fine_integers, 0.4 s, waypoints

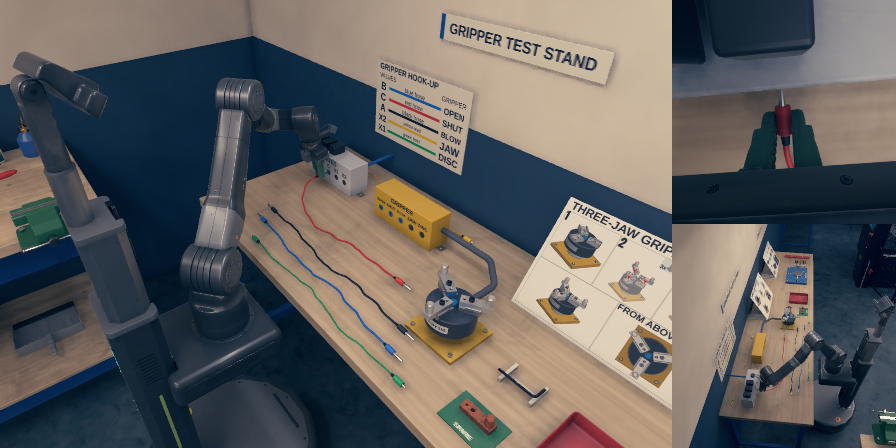R 610 328 913, 20 0 -98, 0 -100 0, 13. Base. Camera -210 -913 1764, 47 66 -59, 81 -59 -2
61037,32839,91333,31237,-47,3226,1254,0,0,0

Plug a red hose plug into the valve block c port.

61691,32915,91240,31257,-13,3238,29,12,9,7
